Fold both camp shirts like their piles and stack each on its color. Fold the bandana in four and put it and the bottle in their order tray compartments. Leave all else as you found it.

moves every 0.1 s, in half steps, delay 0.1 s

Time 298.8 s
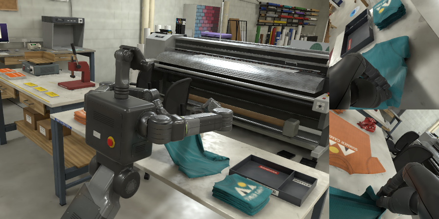C518 R551657672488596527458470586000t515542626i520555627m502548626r488547622l473549609e570611561 L507659624499600499416500554000t513459625i517446626m504448625r487453622l472451609e419613674

R459534530 L462536533507500510500
R461534531e472514537 L464536531507500510500
R461536531e469516540 L462536530507500510500
R462534533e468520539 L464534529508500512500
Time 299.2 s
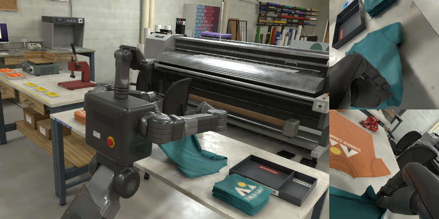C518 R544664678488596527458470586000t515542626i520555627m502548626r488547622l473549609e565614568 L500666630493600503416492553000t513459625i517446626m504448625r487453622l472451609e413615674

R462534533 L464534529508500512500
R463532534 L465534530508500512500e480498499
R463530534 L465534530508500512500e482496498
R465528533 L466530531509500513500
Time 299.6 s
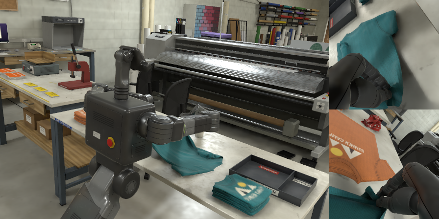C518 R536671685488596527458471586000t515542626i520555627m502548626r488547622l473549609e558619575 L493673637485599508417483553000t513459625i517446626m504448625r487453622l472451609e408615674

R468524530 L466526529508500512500
R474520522 L471522522507500510500
R481514515 L480514513504500507500
R490508507 L490506507
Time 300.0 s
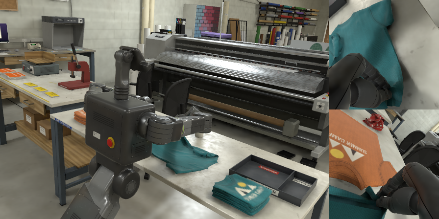C518 R531676690488596527458470586000t515542626i520555627m502548626r488547622l473549609e552623581 L487678642479597512418476552000t513459625i517446626m504448625r487453622l472451609e405615673

hold
hold
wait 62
R500500497500502500500 L502502496
R502504496499502499500 L502506496
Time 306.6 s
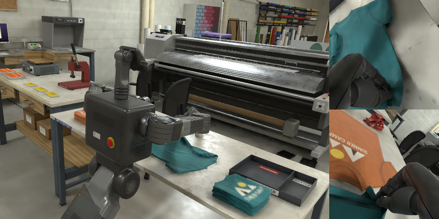C518 R530676690488595527458470586000t515542626i520555627m502548626r488547622l473549609e551623581 L486678643478597513418475552000t513459625i517446626m504448625r487453622l472451609e405616673

R502512493496504498500 L503512494
R503516492494504497500 L504516493
R505520490494506497500e494512500 L506522489
R505520490494506497500 L506524489
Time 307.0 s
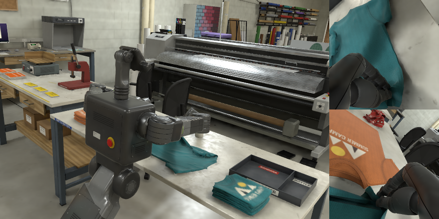C518 R531679689490596525460473588000t515542626i520555627m502548626r488547622l473549609e551624581 L487681642478597513418475552000t513459625i517446626m504448625r487453622l472451609e406617673

R506524489492508497500 L509522489499500496500
R507522490490510495500 L509522489496498493500
R510518493489512497500e491500508 L509520489496500490500
R510514493489512497500e491502508 L506516492493500490500
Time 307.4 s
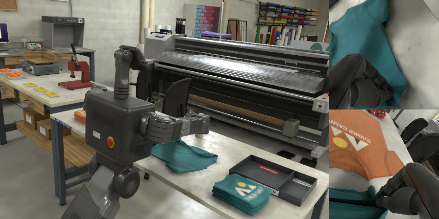C518 R532684688493598520464479591000t515542626i520555627m502548626r488547622l473549609e550624581 L489686640481598511417478552000t513459625i517446626m504448625r487453622l472451609e407620673

R510512493492510497500e491506505 L506512492495500491500
R509508495494508497500e494502503 L504508493
R506502495e497502503 L504504493499500496500
R503500494499502499500e497502503
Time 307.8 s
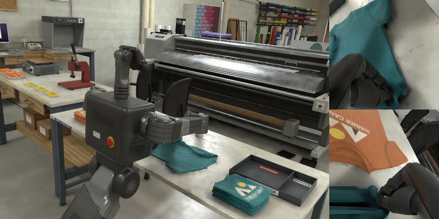C518 R534687687496599515470485594000t515542626i520555627m502548626r488547622l473549609e549625582 L490688639486599508417484553000t513459625i517446626m504448625r487453622l472451609e406621672

Re497500503 L500498497
hold
hold
hold
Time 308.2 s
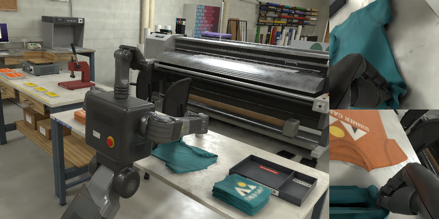C518 R534687687496599514471485594000t515542626i520555627m502548626r488547622l473549609e549624582 L490689639487599508416485553000t513459625i517446626m504448625r487453622l472451609e405621672

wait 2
R497494497500498500500 L499494496
R497490497499498501500t503525489i500485494m502495496r499505500l499505501 L496490496t504477490i503514494m501503497r500495501l499496501
R497482497497500500500t501502497i501503499m502510499r499513502l498514502e500500503 L496484496500498500500t503498497i503499498m500491499r500489501l498489501
R499476496496504498500t500482499i500515499m500522501r499520501l499521501e503494500 L497478497499496499500t501517499i503484499m500482500r500479501l499478500
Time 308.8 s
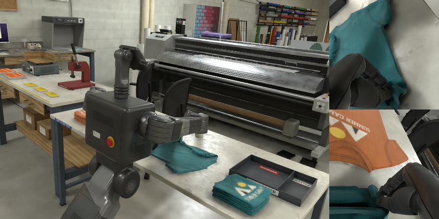C518 R534685687496599513470486594000t516542625i522556627m503551625r487552622l471555610e549624582 L490687639487599508416485553000t515458624i519444626m504445625r487448622l471446610e405621672

R499472496t499477499i499518498m501521500r500517500l501520499e506490500 L500472497497496497500t501522500i502483500m500485500r500478500l500482500
R500470497496504498500t499477500i499515499m501515500r501510498l501512499e503484500 L500468497499496496500t500520501i502484500m500486501r501486499l501489499
R500470494496504498500t500490500i500506500r501508499l501506499e503486500 L499468496499496496500t500509500i501493500m500494500r500493499l502493499
R502468493496504498500t500498500i500501500e504486499 L500468497497496497500t500502500i500498500
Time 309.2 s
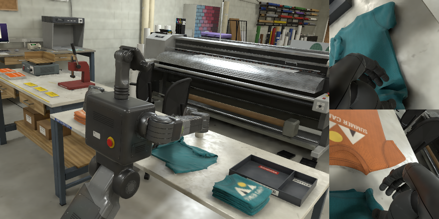C518 R534681687497599510472489596039t515519624i521574625m504573626r487570622l472574610e550622582 L490682639489599506415487550038t515480624i521427625m504427625r488427622l472427609e402619672

R502470493 L501472499499496499500r500499500
R502482493497502500500l500501500 L501480499499496499500
R502488496t500501500
hold
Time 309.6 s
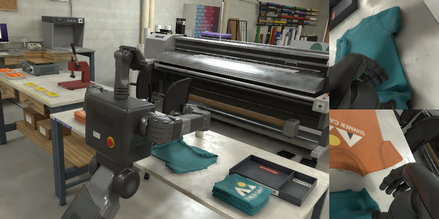C518 R535677686498600509474491596038t515520624i521573625m504573626r488573622l472575610e551620582 L490678639490599505413489548038t515480624i521427626m504427625r488426622l473424609e401618672

R499496499
hold
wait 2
L502498496
L504498496
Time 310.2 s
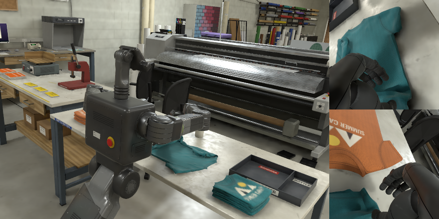C518 R534677686498600509474491596037t515521624i521573625m504573626r488573622l472576610e551620582 L490678639490599505413489548038t515480624i521427626m504427625r488426622l473424609e401618672

L506498495
hold
hold
hold
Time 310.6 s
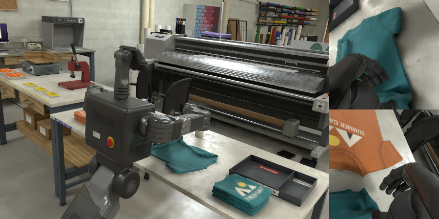C518 R534677686498600509474491596037t515521624i521573625m504573626r488573622l472576610e551620582 L491678638490599505413489548038t515480624i521427626m504427625r488426622l473424609e402618672

R509490486500504500500 L497494503500496500500
R521480475500508500500 L496488507500490497500
R538468456497514500500 L493478512499482496500
R546460441496520501500 L491472517499474496500
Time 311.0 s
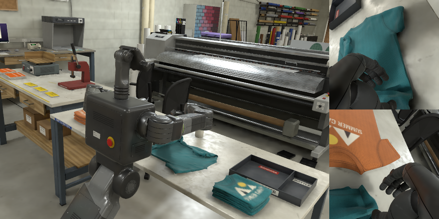C518 R538674682499600508478492597037t515521624i521573625m504573626r488573622l472576610e556617578 L490677640491600504410491543038t515480624i521427626m504427625r488426622l473424609e400617672

R555456432494524500500e560444444 L491470522500468494500
R555456430494524500500e553444442 L491470525500468494500
R555460430494524500500e546450444 L489472529499468493500
R555460427494524500500e542454439 L490472531497466494500
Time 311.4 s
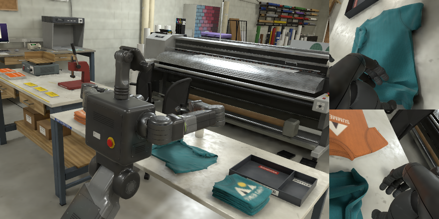C518 R549666670500600505494495600037t515521624i521573625m504573626r488573622l472576610e567606566 L488671645495600501403495524038t515480624i521427626m504427625r488426622l473424609e392615670

R553468425493526501500 L490478531497466494500
R555470421493526501500 L492478529499466493500
R552478424494526500500 L492482532500466494500
R552482427496524498500 L495482532500466497500
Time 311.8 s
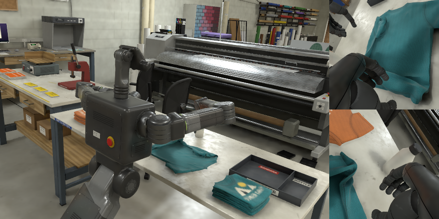C518 R559661655500600502511498599037t515521624i521573625m504573626r488573622l472576610e574600554 L487667651499600499400499501038t515480624i521427626m504427625r488426622l473424609e386613667

R551488425497526500500e525476439 L495482535500464500500
R551492422499526501500 L495482535500464500500
R547494421499526501500 L496486537501464499500
R545492419500526500500 L499484540501464499500e499490499
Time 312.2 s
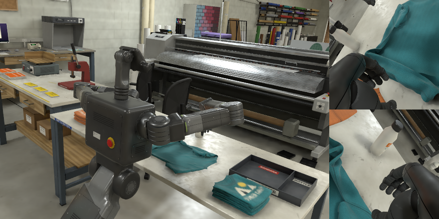C518 R569659641500600501528499596037t515521624i521573625m504573626r488573622l472576610e579596541 L486665659500600499403499478038t515480624i521427626m504427625r488426622l473424609e384614667

R544494418499526499500 L499488542500462500500
R544496418499526499500 L499488542501464501500
R545498419499526501500 L499492542501464501500
R545496419499526501500 L500490547501464499500
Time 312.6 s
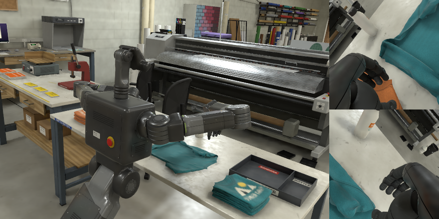C518 R577659626500600500545500589037t515521624i521573625m504573626r488573622l472576610e582596527 L485663667500600499411499455038t515480624i521427626m504427625r488426622l473424609e385612667

R542494422499524501500 L500492547500464500500
R535494426500522500500e501498434 L500492544500468500500
R528496439500518500500e499498446 L500494533501474501500
R518500455500514500500e498498463 L499494525503482500500
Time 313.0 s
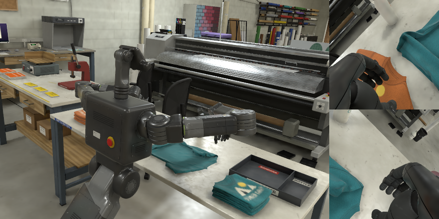C518 R585658612500600501558500582037t515521624i521573625m504573626r488573622l472576610e583596514 L486662676500600499423499437038t515480624i521427626m504427625r488426622l473424609e387612668

R509500475 L498498513500490500500
L498498504500496500500
hold
hold
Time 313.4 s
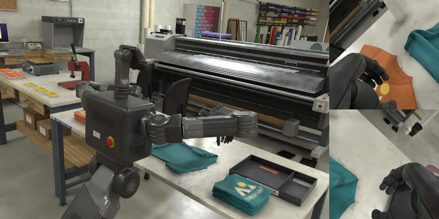C518 R586658609500600500560500580037t515521624i521573625m504573626r488573622l472576610e582596511 L485662677500600499426499433038t515480624i521427626m504427625r488426622l473424609e388612668

hold
hold
hold
R497498500
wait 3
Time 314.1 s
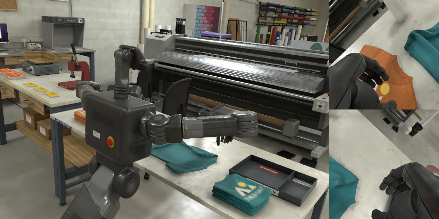C518 R586658609500600500560500580037t515521624i521573625m504573626r488573622l472576610e582596511 L486662677500600499426499433038t515480624i521427626m504427625r488426622l473424609e388612668

R494506500t500497500i500503500m500503500r500503500l500503500 L506502495t500503500i500498500m500497500r500497500l500497500
R486512502500502500500t500492500i500508500m500508500r500509500l500508500 L513508491t500508500i500492500m500492500r500492500l500494500
R474522502t500486500i500513500m500513500r500514500l500513499 L526518484t500513500i500487500m500487500r500487500l500487500
R466526502499502499500t500488500i500512500m500511500r500512500l500511499 L535524479500498500500t500516500i500484500m500484500r500484500l500485498
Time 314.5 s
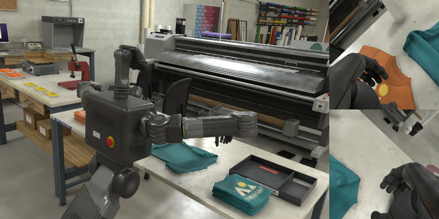C518 R584660610500600500561500579053t515513625i521581625m504581626r488582622l472584609e583597513 L488663676500600499426499433053t515487624i521419626m504419625r488418622l472416610e391613669

R460532502499504499500i500507500 L541530473t500518500i500483500m500483500r500483500l500486496
R456534503 L542532475t500518499i500483499m500483500r500483500l500488495e550514516
R459536503500504500500e502512526 L543532476500498500500t500514498i500488498m500486500r500490500l500490495e552514514
R459540503499504501500l501500500 L543532479i500493499r500492499l500493496e552516512
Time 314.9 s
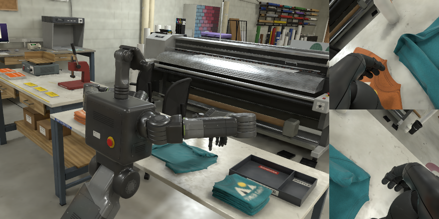C518 R576668610500600499562500578067t515506624i521588625m504587626r488589622l472590609e583600517 L496670672500600499426499432096t515509624i521397625m504397626r487397622l472399604e400616672

R463538504500504500500 L542532477501496499500
R466540505500504500500 L538536479t500501500
R470538506 L535536481501496499500r500499500
R473534506500502500500 L533534486500496500500
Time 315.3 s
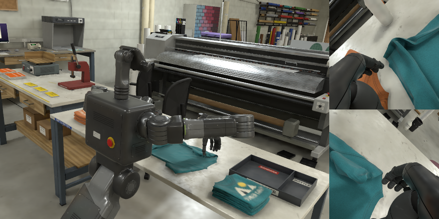C518 R570675612500600499564500576067t515505624i521588625m504588626r488589622l473590609e583603523 L504677668500600499428500431096t515512623i521395625m504394625r487393621l473398604e410621673

R479528506500502500500 L526528490500496500500
R484520504 L519520491
R491510503500502500500 L509510495
hold
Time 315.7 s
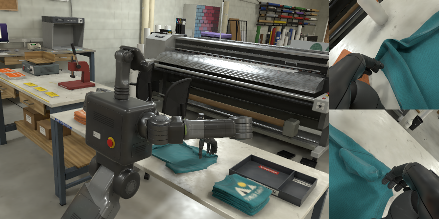C518 R567680613500600499565501576067t515505624i521588625m504588626r488589622l473590609e583606526 L508681667500600499429499429096t515512623i521395625m504394625r487393621l473398604e415624673

hold
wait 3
L499498501
hold
hold
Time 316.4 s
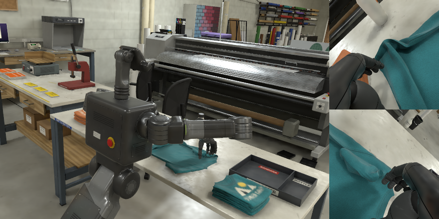C518 R567680613500600499566501576067t515505624i521588625m504588626r488589622l473590609e583606526 L508681667500600499429500429096t515512623i521395625m504394625r487393621l473398604e415624673

hold
R500502497 L497502500500498500500
R501508499 L497506500
R501518499 L494516500500496500500
R501526499 L496522498500496500500
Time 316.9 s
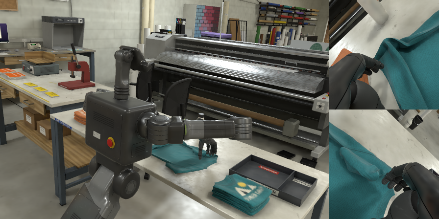C518 R567682613500600499566501576067t515505624i521588625m504588626r488589622l473590609e583607526 L508683667500600499430500428096t515512623i521395625m504394625r487393621l473398604e415624673

R500530497500502500500 L496526498500496500500
R499530499e500512508 L497526500
R499524499 L497522500
R499514499 L499516499
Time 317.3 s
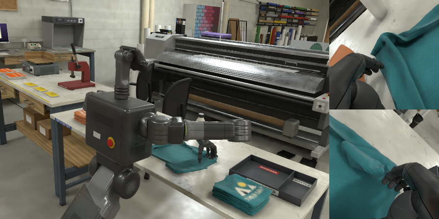C518 R567688613500600499566501575067t515505624i521588625m504588626r488589622l473590609e583610528 L507688667500600499431499427096t515512623i521395625m504394625r487393621l473398604e415627673

R499506499
hold
L499498499
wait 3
R500500497 L499500499
R500502497 L499502499
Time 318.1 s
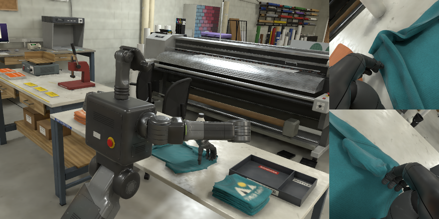C518 R567689613500600499566501575067t515505624i521588625m504588626r488589622l473590609e583610528 L507689667500600499431500427096t515512623i521395625m504394625r487393621l473398604e415628672

R499504499
L499502499
R499502499 L499502499
L499502499
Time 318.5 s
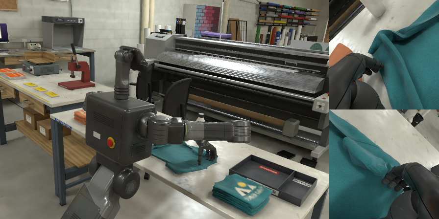C518 R567689613500600499566501575067t515505624i521588625m504588626r488589622l473590609e583611528 L507690667500600499431499427096t515512623i521395625m504394625r487393621l473398604e415628672

Rm500501500
hold
hold
R503500497m500501500
R509502492 L500500500
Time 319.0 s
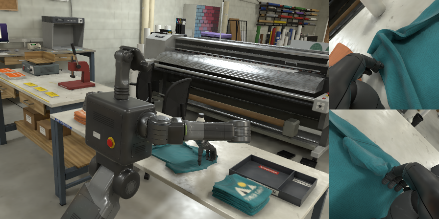C518 R567690612500600499566501575067t515505624i521588625m504588625r488589622l473590609e583611528 L507690667500600499431499427096t515512623i521395625m504394625r487393621l473398604e415628672

R513502488 L500502500
R515500484
R515500484 L500502497
R516502482 L500502497500498500500
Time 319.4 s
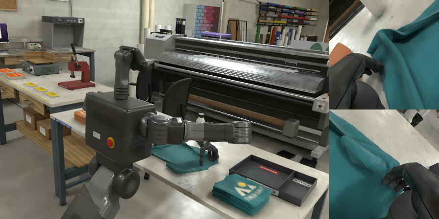C518 R570690610500600499566500575068t515505624i521588625m504589625r488589622l473590609e583611525 L507691667500600499431500427096t515512623i521395625m504394625r487393621l473398604e415629672

R515502484 L499502499
R515502484 Li500498499
R516502482
R518502484 L499502499
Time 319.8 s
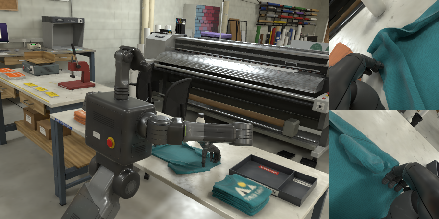C518 R573690608500600499566500575068t515505624i521588625m504589625r488589622l473590609e584611521 L507691667501600499432500427096t515512623i521396625m504394625r487393621l473398604e415629672

R518502484 Li500497499
R518502484
R516502482t499500500m500499500 Li500497499
R515502484 Li500499500
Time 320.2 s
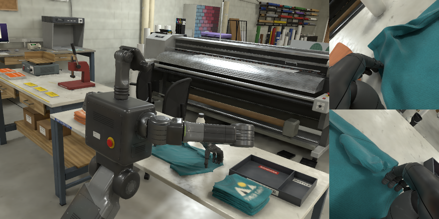C518 R576690605500600499566500575068t515505624i521588625m504588625r488589622l473590609e584611517 L507691667501600499432500427096t515513623i521393624m504393625r487393621l473398604e415629672

R515502484 Li500501500
R516502485m499500500 L499502499
R515502486
Lt500499500
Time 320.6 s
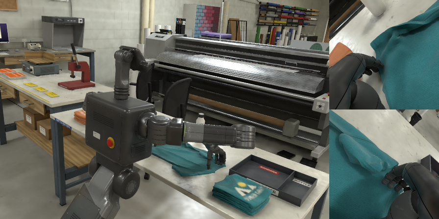C518 R579690602500600499566500575068t515505624i521588625m504588625r488589622l473590609e584611514 L507691667501600500432500427096t516513623i521394624m504393625r487393621l473398603e415629672

Rm499500501
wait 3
Lt499499500
Lt498499500l499498499
Rt499501500 Lm501501500
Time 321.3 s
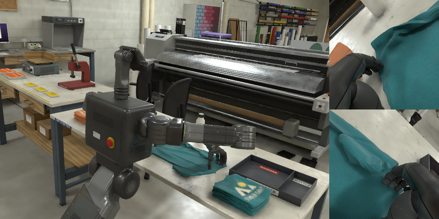C518 R579690602500600499566500575068t515505624i521588625m504588625r488589622l473590609e584611513 L507691667501600500432500427096t516512623i521394624m504393625r487393621l473397603e415629672

Lt498499500
Lt499498500
Lt499498500
Rm500501501 Lt499497500
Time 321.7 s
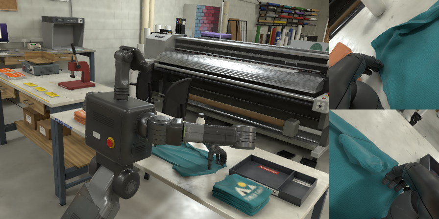C518 R579690602500600499566500575067t515505624i521588625m504588625r488589622l473590609e584611513 L507691667501600500432500427096t516510623i521394624m504393625r487393621l472396602e415629672

hold
hold
Lm500501501
Lt499499501
hold
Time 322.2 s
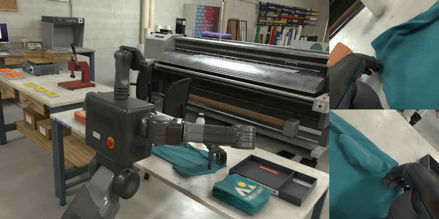C518 R579690602501600499566500575067t515506624i521588625m504588626r488589622l473590609e584611513 L507691667501600500432500427096t515509623i521394624m504393625r487393621l472396602e415629672

Lm500501500
Rm500501500
Lm499501500
hold
Rt500500499
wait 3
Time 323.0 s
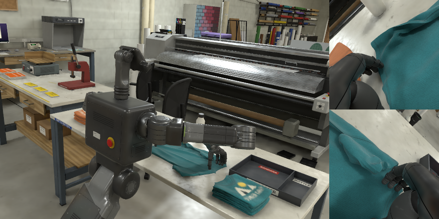C518 R579690602501600499566500575067t515506624i521588625m504588625r488589622l473590609e584611513 L508691667500600499432500427096t515508624i521394624m504394625r487393621l472396602e415629672

Rt500500501m499501501 Lm500501501
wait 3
R499486499 L499486501
R500472500 L499470501m501501500
R500458500501500501500 L500456503499502499500
R500458500m500499499 L501456501t500503499m500499499
